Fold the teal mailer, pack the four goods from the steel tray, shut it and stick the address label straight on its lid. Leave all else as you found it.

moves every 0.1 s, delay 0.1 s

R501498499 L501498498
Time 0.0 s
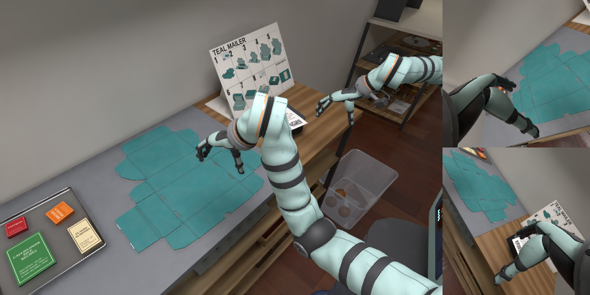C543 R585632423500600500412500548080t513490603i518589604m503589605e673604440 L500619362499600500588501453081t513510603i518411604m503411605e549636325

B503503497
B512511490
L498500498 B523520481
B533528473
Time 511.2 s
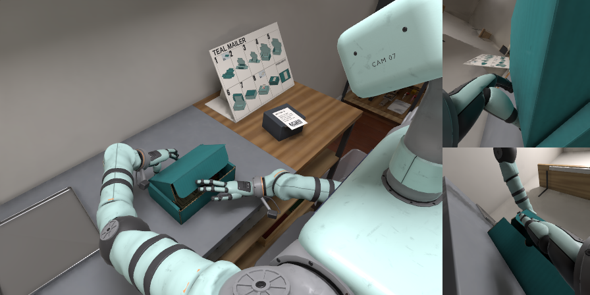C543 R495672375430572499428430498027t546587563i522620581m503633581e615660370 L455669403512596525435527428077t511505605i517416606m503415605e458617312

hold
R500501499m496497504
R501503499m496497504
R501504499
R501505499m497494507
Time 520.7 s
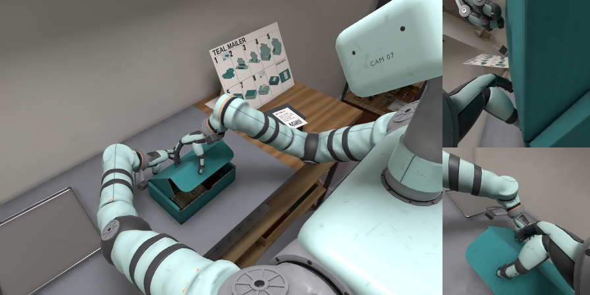C543 R476642382484592465414505551067t513498604i518578606m504579605e566640397 L454670403512596525435527429080t513507604i518414605m503414605e458617312

R502503499504500504500
R501504499504500504500
R501504500504500504500t498501501
R501504500503500504500
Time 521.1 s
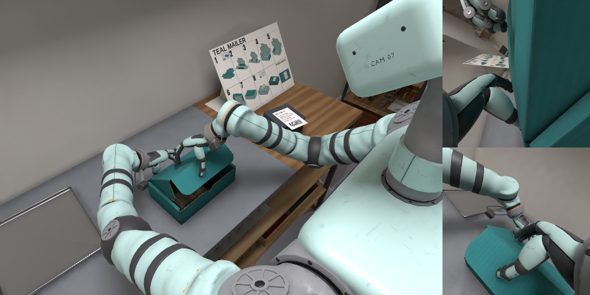C543 R476644382479593470414497551069t514497604i518578606m504579605e569642396 L454670403512596525435527429080t513507604i517414605m503414605e458617312

R501504500503500504500t498503501 Li501501500
R500504500503500504500
R499505500503500503500t497504500
R499505501503500503500
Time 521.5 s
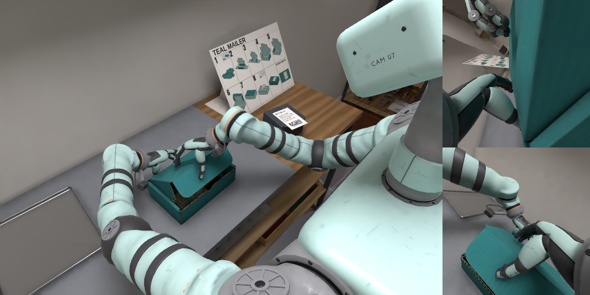C543 R476646382474593474415491551069t513497605i518578606m504579605e571644394 L454670403512596525435527429080t513507604i518415605m503414605e458617312

R500504501503500503500t498505500
R500504501503500503500t498505500
R500505501503500503500t498505500 Li500499500
R500505500503500503500t497505500
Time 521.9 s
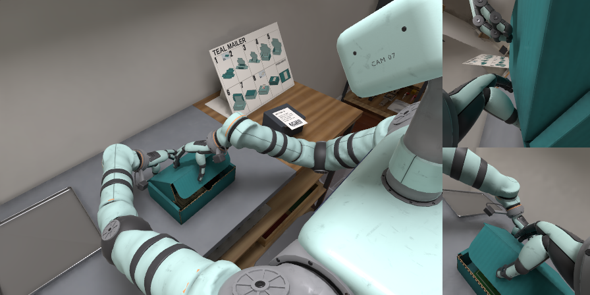C543 R475649383470593478415485551067t513498604i518578606m504579605e574646394 L454670403512596525435527429080t513507604i518415605m503414605e458617312

R501504500503500503500t497505500
R501504500503500503500 Lt499500500
R501504499503500503500t497505501
R501502499502500503500t497505501
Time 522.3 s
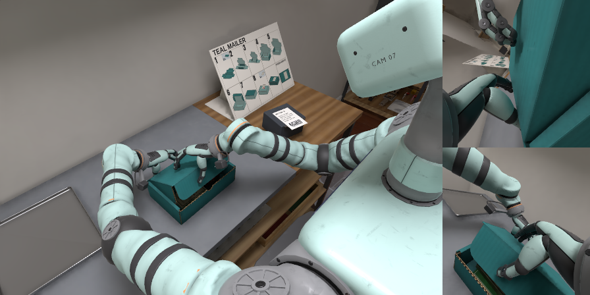C543 R475651383467592481416480550066t513499604i518578606m504579605e576647393 L454669403512596525435527429080t512507604i518414605m503414605e459617312

hold
Lt501500500
hold
R500500500t497506500
R500501500501500501500
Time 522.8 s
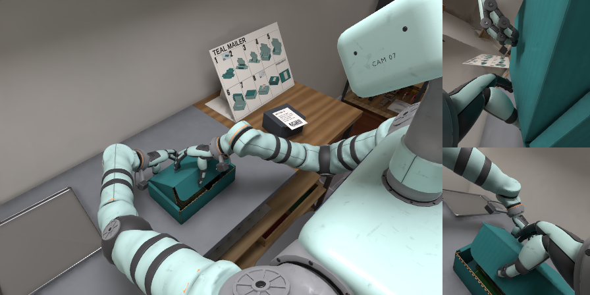C543 R475651383465592482416478550066t513499604i518578606m504579605e577648393 L454669403512596525435527429080t512507604i517414605m503414605e459617312

R501502499502500502500
R502503499503500503500 Li501501500
R502504499504500504500
R501504498504500504500
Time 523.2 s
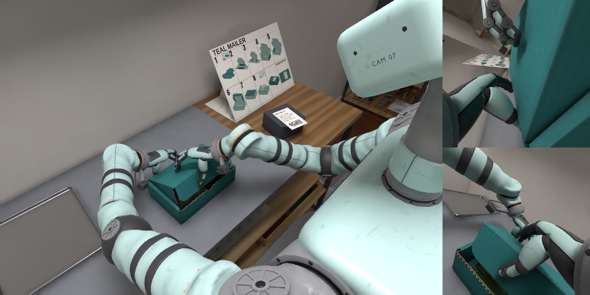C543 R476652383463592485417474549065t512501604i518578606m504579605e579649392 L454669403512596525435527429080t512507604i518415605m503414605e459617312

R501504498504500504500 Li501499500
R502504498503500504500t498504501
R502504498503500504500 Lt501500499
R502504498503500504500
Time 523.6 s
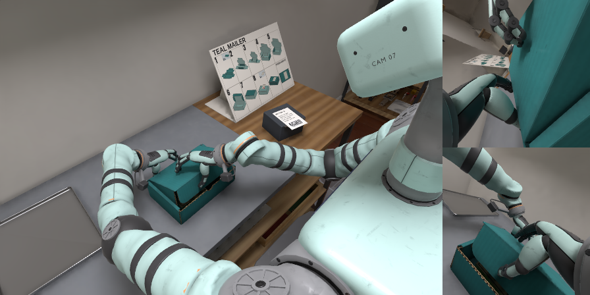C543 R476654382458590489419467548065t512501605i518578606m504579605e582651390 L454669403512596525435527429080t512507604i518414605m503414605e459617312

R501503499503500503500
R501501499t499504500 Lt501500500
R500500500501500501500t499504500 Lt501499501
R500500500t499503500 Lt501498501
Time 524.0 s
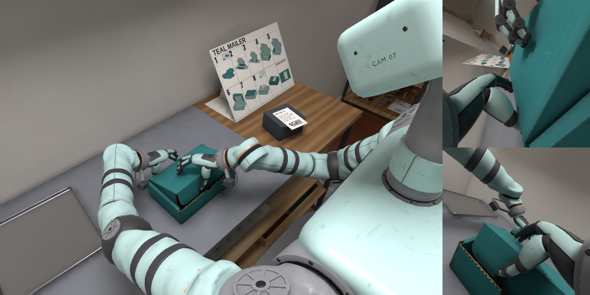C543 R477655382455589492420463547065t512501605i518578606m504579605e584652390 L454669403512596525435527429080t513506604i518414605m503414605e459617312

Lt501497500
R500499500500500500500t499503500
R501500500498500498500 Lt500498500
R501501499496500496500 Lt500499500
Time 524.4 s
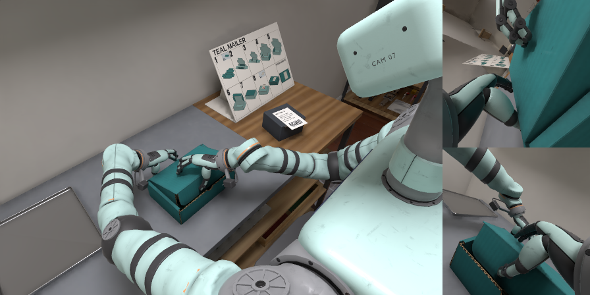C543 R477655382455589492419464547065t512501605i518578606m504579605e583651390 L454669403512596525435527429076t514503604i518414605m503414605e459617312

R501501498496500496500
R502501498497500497500
R502500498497500497500
R502500498497500496500t499502500
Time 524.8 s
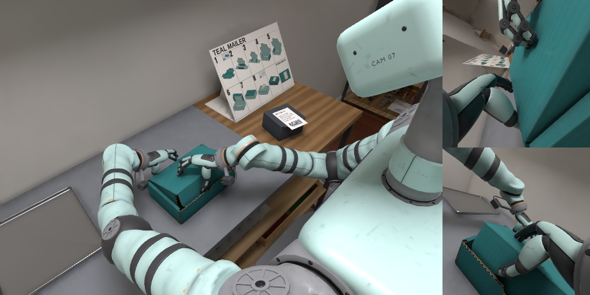C543 R478656381460591487418471549066t513501604i518578606m504581605e582651390 L454669403512596525435527429076t514502604i518414605m503414605e459617312

R502501498496500495500m500497500
R501502498495500495500
R501502498494500495500t500499501m499494501 Lt499502501
R501502499494500494500t501498500 Lt499504501
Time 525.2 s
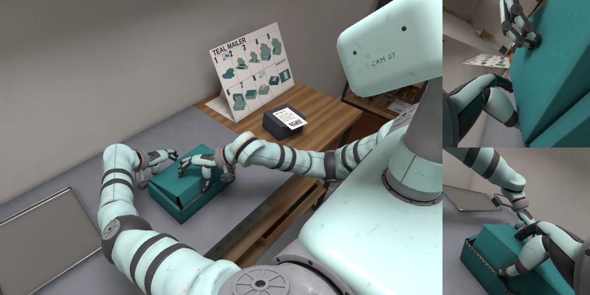C543 R478657381466592482416479550065t512502604i518579606m504582605e580651390 L454670403512596525435527429076t514503604i518414605m503414605e458617312

R501503499494500494500m499493501
R501502499494500494500 Lt500502500
R501502499494500494500m499493500
R501502499495500494500
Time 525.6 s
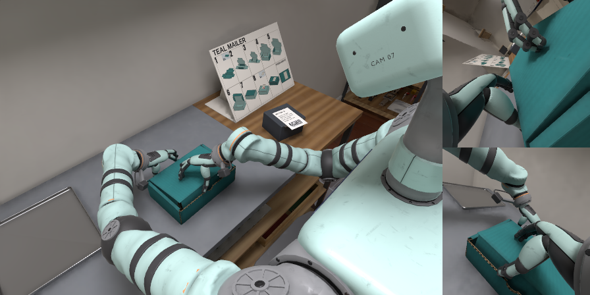C543 R478658380474593474415490551066t513500604i518579606m503579605e578649391 L454670403512596525435527429080t513507604i518414605m503414605e458617312

R501501499495500495500 Li499500500
R501501499495500495500
R501502499496500495500
R500501499497500496500
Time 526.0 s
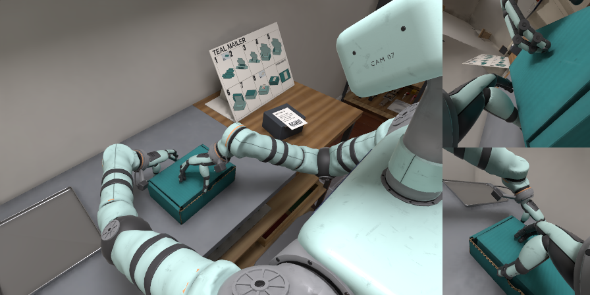C543 R479659380480593468414500552065t513500604i518579606m503577605e575648391 L454670403512596525435527429080t513507604i518414605m503414605e458617312

R500502499497500497500m500498501
R500502499497500497500m500499501
R500501499498500497500m500500501
R500502499498500498500
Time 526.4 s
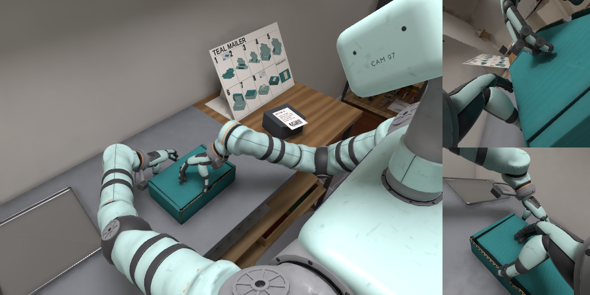C543 R479659380484592465415505552064t513500604i518579606m503576605e574647391 L454669403512596525435527429080t513507604i517414605m503414605e458617312

R500502499497500498500m500501501
R501503499497500497500m500502501
R500499499500500500500
Rm499502501
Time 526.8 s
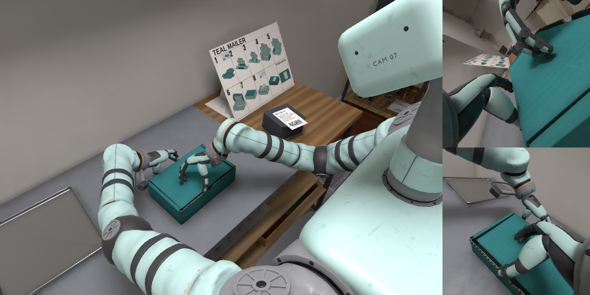C543 R479659380486592463415508552064t513500604i518579606m504576605e573647392 L455669403512596525435527429080t513507604i517414605m503414605e459617312

Rm499503501
hold
Rm499504500
Rm499504500
R501498499m499504500
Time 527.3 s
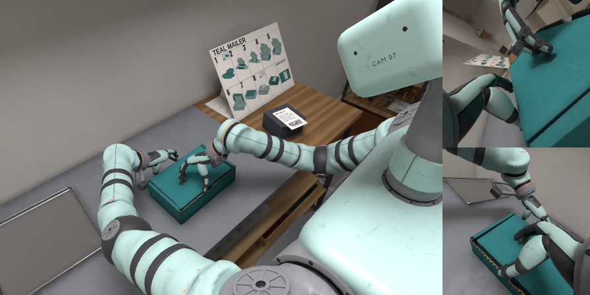C543 R478659380485592463415507552065t513500604i518579606m503577606e573647392 L454669403512596525435527429080t513507604i517414605m503414605e458617312

R500493499500500499500m499504500
R500489499m500503500
R501487499502500501500m501500500
R503486499504501503500m501498500
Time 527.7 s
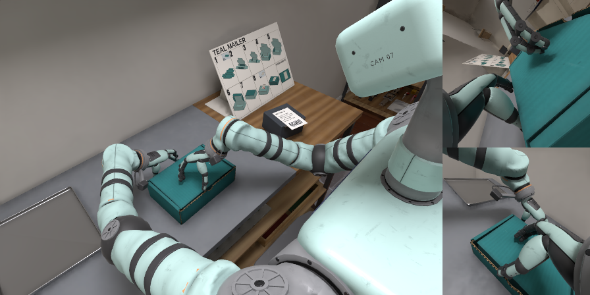C543 R478656380485592464415506552067t513500604i518579606m503581606e572646392 L454670403512596525435527429080t513507604i517414605m503414605e458617312

R505486500506502503500
R508487503507502503500
R510488505507502504500
R511489506507502504500
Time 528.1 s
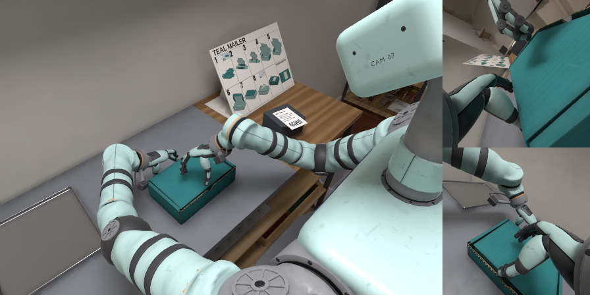C543 R481650382479594474416497555066t513500604i518579606m504579606e574647393 L454670403512596525435527429080t513507604i517414605m503414605e458617312

R513489507507502503500
R514491508507501503500
R515494510507501503500
R516495510506502503500
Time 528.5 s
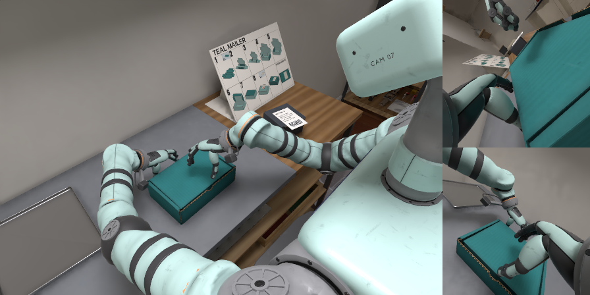C543 R487647386474595485418486555066t513500604i518579606m504579606e580647395 L454670403512596525435527429080t513507604i517414605m503414605e458617312

R516496509506502503500
R512497507504501502500
R506498503
hold
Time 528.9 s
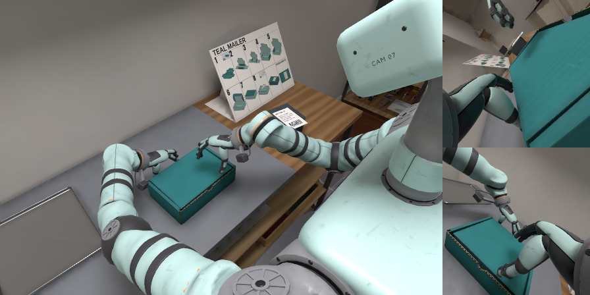C543 R491646390470595490420481556066t513500604i518579606m504579606e585648396 L454670403512596525435527429080t513507604i517414605m503414605e458617312

hold
R507499506503501502500t500503500i500499500m500498500 L499495500t500498500i500501500m500502500
R515500513506503504500t500508500i500493500m500493500 L498491501t500492500i500507500m500508500
R520501515507504505500t500512500i500489500m500488500 L499489501t500488500i500511500m500512500
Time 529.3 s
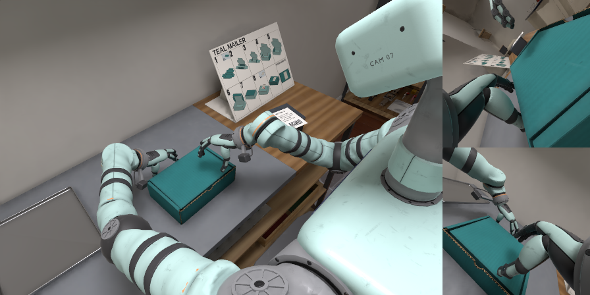C543 R494646393468594495421476557061t513503604i518577606m504576606e590648396 L453668404512596525435527429074t513504605i517417606m503417605e458616313

R523502515507504505500t500512500i500489500m500488500 L500488500499500502500t500489500i500511500m500512500
R523502516508504506500t500501500i500501500m500500499 L500486499498499503500t500489500i500510500m500511500
R522502517508504506500t500508499i500496499m500498499 L500485498498499503500t500497500i500501500m500502500
R524502517509504506500t499500500i500497500m500497500e536496500 L500485497497499504500t500488499i500507499m500504499
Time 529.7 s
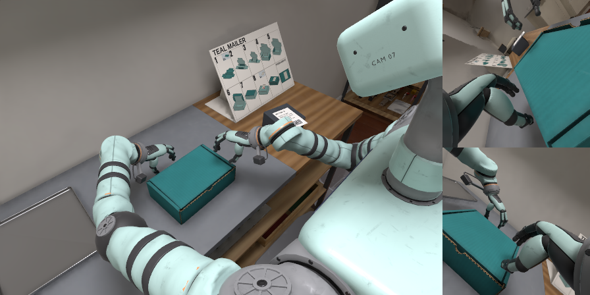C543 R503648401460591508427463558045t513512604i518570606m504569605e604649396 L453663404508597523435523428049t513491605i517429606m504430605e456613312

R525502517509505506500t500503500 L500484497497499504500t500498500i500503500m500503500
R526503518509505507500t500504500i500497500m500499500 L501484497497499504500t500493500i500504500m500504500
R526505519510505507500t501515498i500490499m500496499 L501484496497499505500t500502500m500501500
R527505519510505507500t500502500i500497500m500498500 L501485496497499504500t500502500
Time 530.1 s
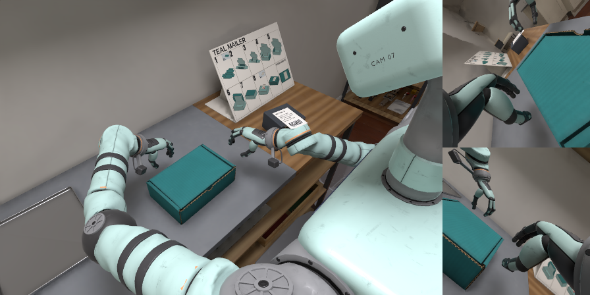C543 R514649410452584524436448557032t513519604i518563605m504565605e622647394 L453657403501598518435515426040t513486605i517433606m504433605e452608310

R528505518510506507500t500496500i500501500m500499500e535493486 L500486496497499504500
R530506518510507507500 L502487495497500503500i500499500
R531507517510506507500 L503487493498500503500
R533508516510506506500 L505488491498500503500
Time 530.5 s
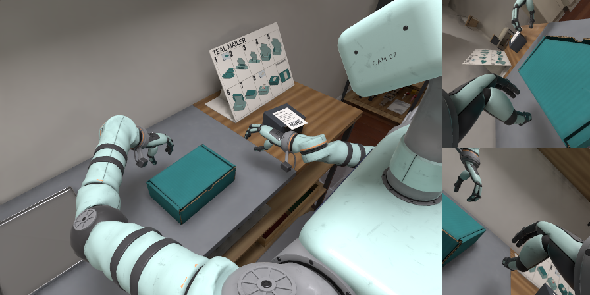C543 R527652419446574539447434553035t513515604i518563605m504564605e637644385 L453651401496599514435508424043t513488605i517432606m504432605e450604308

R534508515511507506500 L506490490498500503500
R534507513511507507500e519505457 L506491490498501502500
R534507512510507507500 L505491490498501502500
R535506512509507506500e507508451 L506492491498500502500
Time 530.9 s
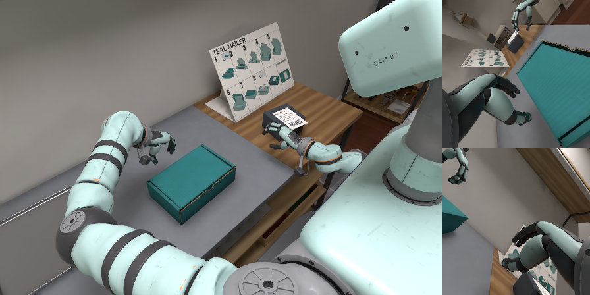C543 R542655426444562555459421546036t513515604i518564605m504564605e647645368 L456648397492599511434503425044t513488605i517432606m504432605e447601305

R537504511509507505500e502508451 L506494491498500501500
R537503510508507505500 L503497494e497494497
R537504509507507504500e502500467
R535504509507506504500 L500498499500500500500
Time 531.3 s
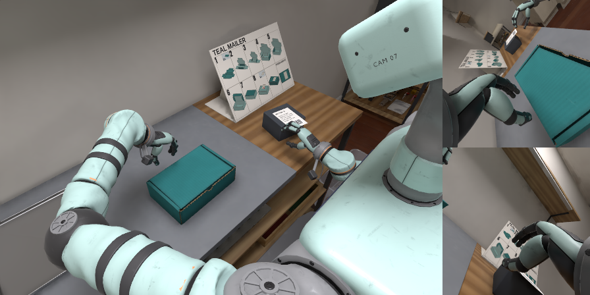C543 R558657431446551567468414540036t513515604i518564605m504564605e649647349 L457647395491599510434501425044t513488605i517432606m504432605e446598303

R531503511507505504500 L501498499
R527503515506505504500
R523503519506505503500
R519504521505505503500
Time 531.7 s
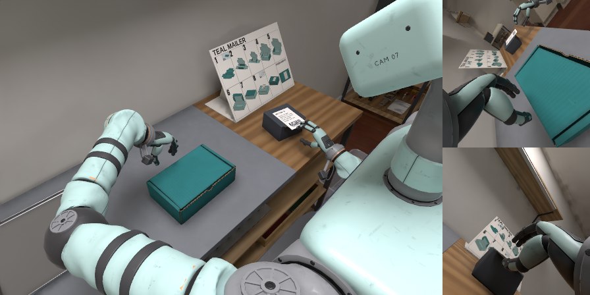C543 R570658438448542575476409534036t513515604i518564605m504564605e655641354 L457646395490599509434501425044t513488605i517432606m504432605e446598303

R515504522504504503500
R507503520503503502500
R499501518
R491500519
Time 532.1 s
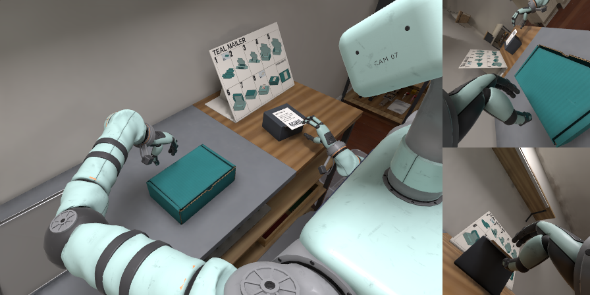C543 R574660448450537578480407531036t513515604i518564605m504564605e653642361 L457647395490599509434501425044t513488605i517432606m504432605e446598303

R487499519500501500500
R490499512
hold
hold
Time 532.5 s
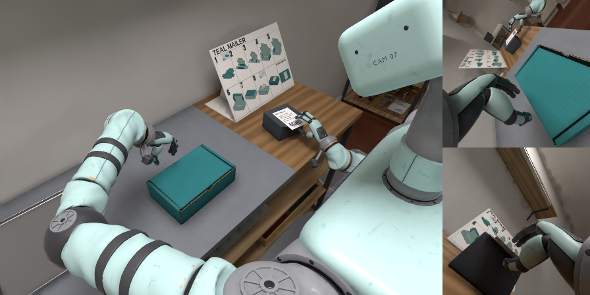C543 R570661454450537579480407531036t513515604i518564605m504564605e649645365 L457647395490599509434501425044t513488605i517432606m504432605e446598303

hold
hold
R500498499
R500498499 L499499499
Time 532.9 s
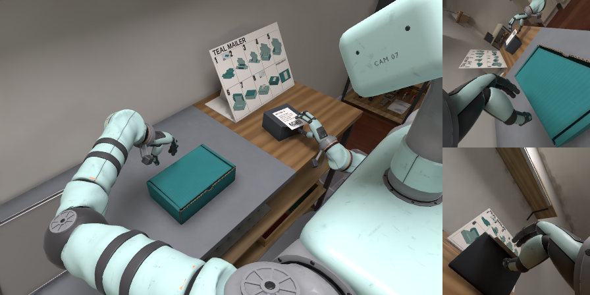C543 R570660453450537579480407531036t513515604i518564605m504564605e649645365 L457646395490599509434501425044t513488605i517432606m504432605e446598303

L499498499
hold
hold
hold
R500500498t500505500i500495500m500495500
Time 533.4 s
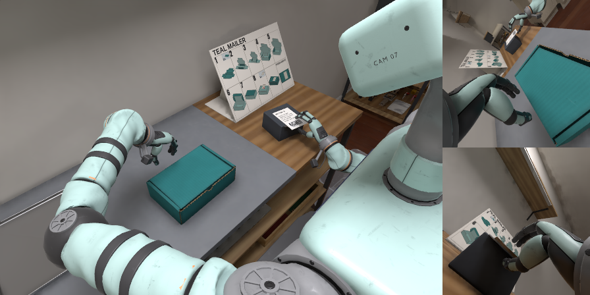C543 R570660453450537579480407531036t513515604i518564605m504564605e649645365 L457646395490599509434501425044t513488605i517432606m504432605e446598303

R500501498
R500500498i500495500m500495500
Rt500504500i500495500m500495500
R500499499i500495500m500495500
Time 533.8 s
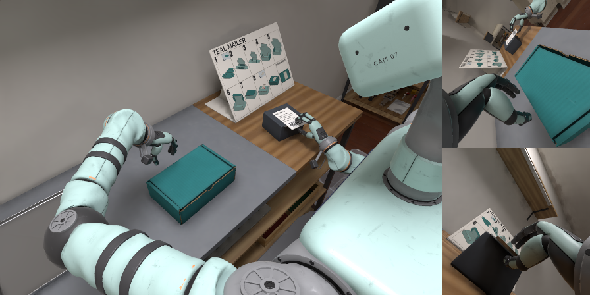C543 R570661453450537579480407531025t513520604i518558605m504558605e649645365 L457646395490599509434501425044t513488605i517432606m504432605e446598303

Rt500503500i500495500m500495500
Rt500503500i500495500m500495500
Rt500503500i500495500m500495500
Rt500504500i500495500m500495500
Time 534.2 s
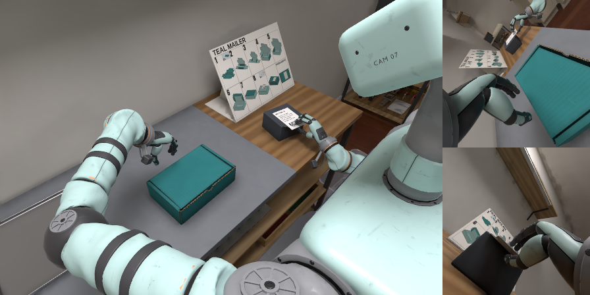C543 R570661453450537579480407531016t513523604i518552605m504551605e649645365 L457646395490599509434501425044t513488605i517432606m504432605e446598303

Rt500504500i500495500m500495500
Rt500504500i500495500m500495500
Rt500504500i500494500m500495500
Rt500504500i500494500m500495500
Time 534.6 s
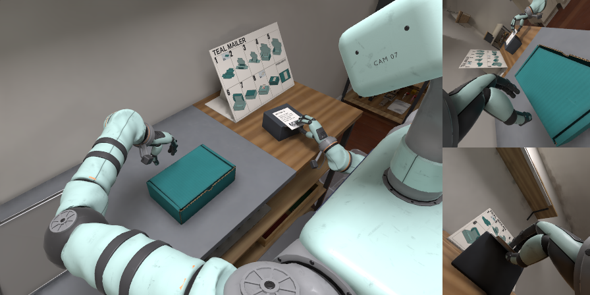C543 R570661453450537579480407531005t513528604i518546606m504546605e649645365 L457646395490599509434501425044t513488605i517432606m504432605e446598303

Rt500504500i500496500m500498500
Rt500504500i500499499m500500499
R500499499t500504500m500501499
Rt500504500
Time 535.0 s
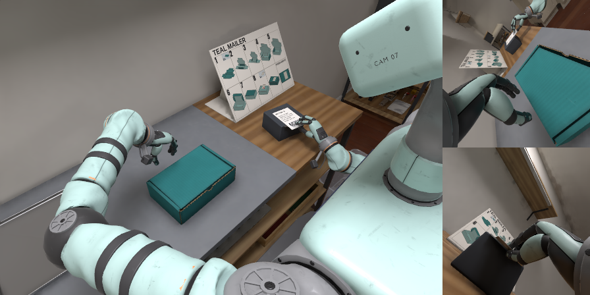C543 R570661453450537579480407531001t513532604i518545606m504545605e649645365 L457646395490599509434501425044t513488605i517432606m504432605e446598303

Rt500501500i500498499
Rt501509497i499491497m500496499
Rt502518492i498485494m500493497
Rt503524487i498481491m500491495
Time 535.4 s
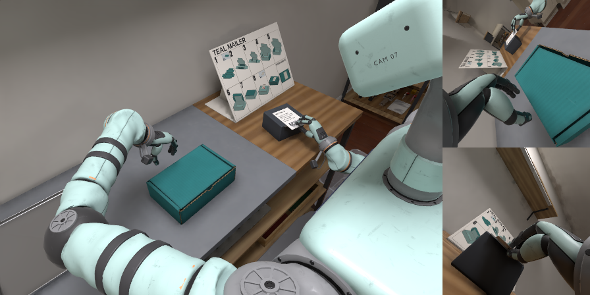C543 R570661453450537579480407531000t513534604i518544605m503544605e649645365 L457646395490599509434501425044t513488605i517432606m504432605e446598303

hold
Rt503523488i498481491m501491495
hold
hold
hold
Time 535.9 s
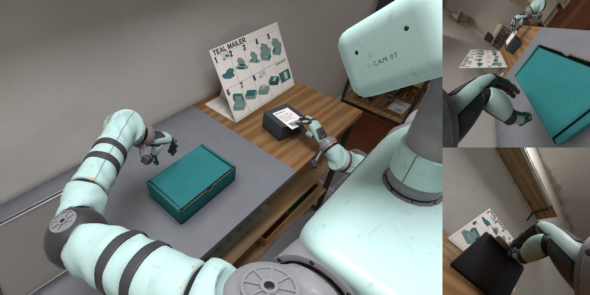C543 R570661453450536579480407531000t513535604i518543606m503544604e649645365 L457646395490599509434501425044t513488605i517432606m504432605e446598303

R501497498
R501495498501500500500
R502494497
R502494496501500501500
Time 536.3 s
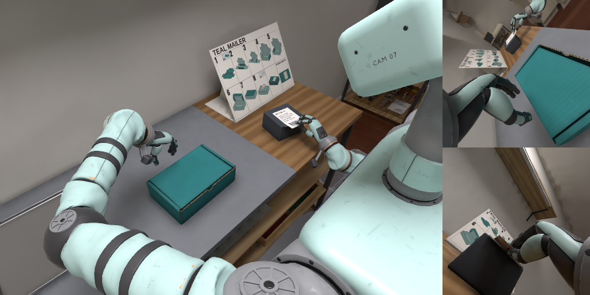C543 R570660453450536579481407530000t513535604i518542605m503543604e649645365 L457646395491599509434501425044t513488605i517432606m504432605e446598303

R502493496
R503492495501500500500
R502493496502500500500e500501496
R500493497502500501500 L500499499
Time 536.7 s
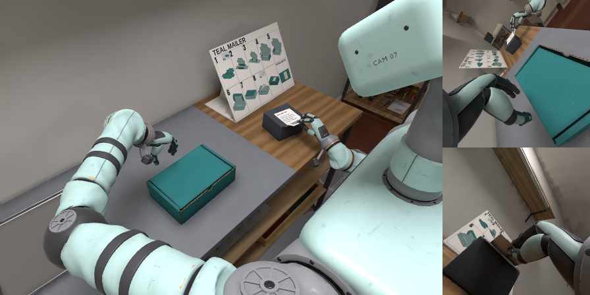C543 R571657452450534580481406528000t513535603i518542605m503543604e650644364 L457646395490599510434501425044t513488605i517432606m504432605e446598303

R500493497502500501500
R500494497502500501500
R501493497502500502500
R501493497
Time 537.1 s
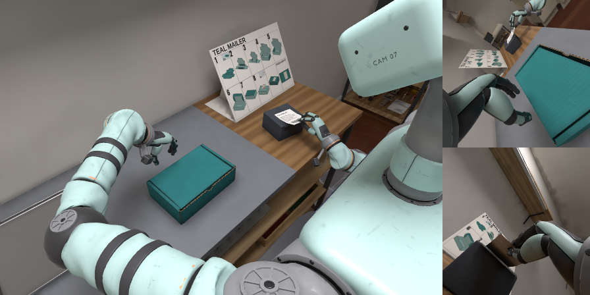C543 R571655451449531580483405526000t513535603i518542605m503543604e650644363 L457646395490599509434501425044t513488605i517432606m504432605e446598303

R501493496502499501500
R501493496502499501500
R500494497502500501500
R500494497502500501500
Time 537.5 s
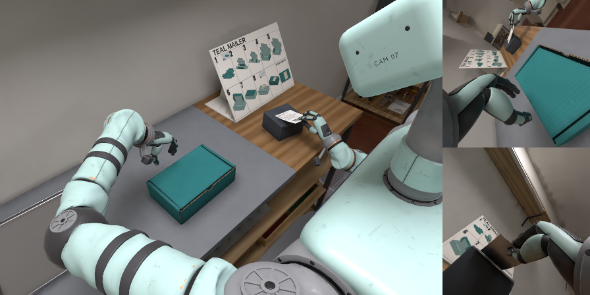C543 R571653450448528581485404524000t513535603i518542605m503543604e651644363 L457646395490599509434501425044t513488605i517432606m504432605e446598303

R501494497502499501500
R501493497502499501500
R501493496502500501500t502522489m501493497
R501493496502500501500
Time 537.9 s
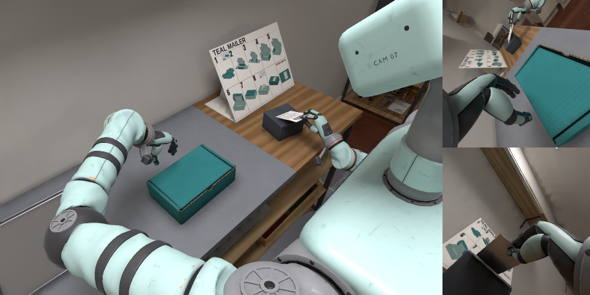C543 R571650449447525581486403521000t513535603i518542605m504543604e652643363 L457646395490599509434501425044t513488605i517432606m504432605e446598303

R500494497
R500496498501500501500
R500498499
hold
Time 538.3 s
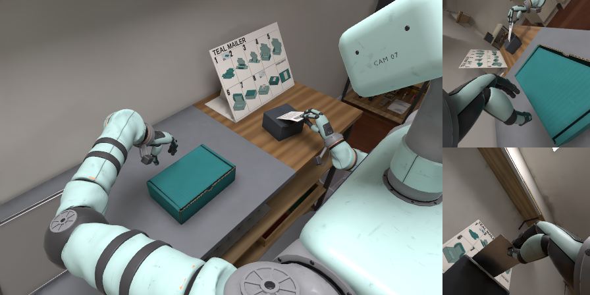C543 R571649449447523581487403520000t513535603i518542605m505543605e652643363 L457646395490599509434501425044t513488605i517432606m504432605e446598303

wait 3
R500498498
hold
hold
R503487493500499499500
R506477489499498499500
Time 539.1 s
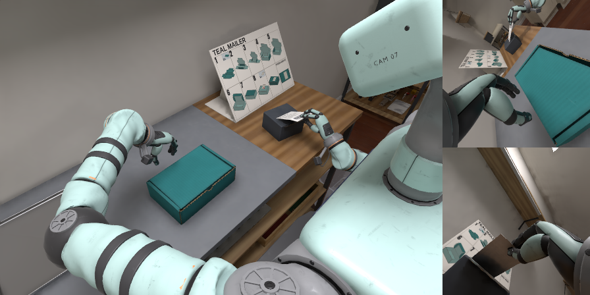C543 R571649448447524581487403520000t513535603i518542605m505543605e653642362 L457646395490599509434501425044t513488605i517432606m504432605e446598303

R505478489499497499500
R501484491499497500500
R493489491499497500500
R486493490499497499500
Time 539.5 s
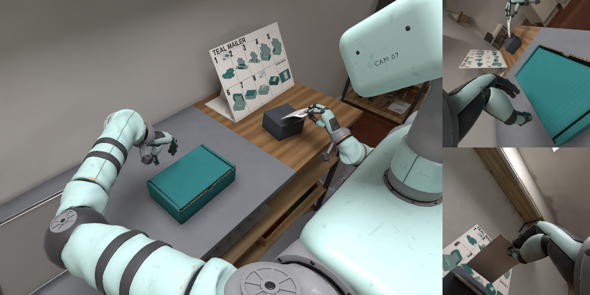C543 R572641444444526578485403521000t513535603i518542605m505543605e657639360 L457646395490599510434501425044t513488605i517432606m504432605e446598303

R478495488500496499500
R472495486500496499500
R466496483499496499500e480519496
R463497480499496499500m499492495
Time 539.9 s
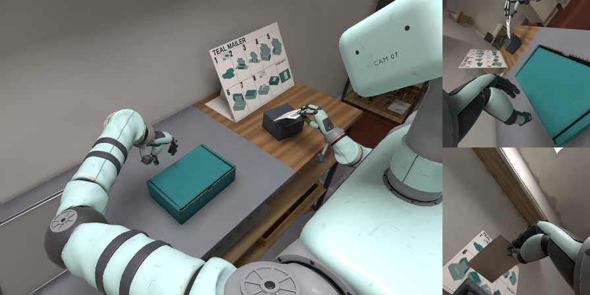C543 R562639439440528575482404521000t513535603i518542605m505543605e651644359 L457646395490599509434501425044t513488605i517432606m504432605e446598303

R462497479499496499500
R462496479498495499500
R464497479498496500500
R468498480498497500500t504522489m502493496
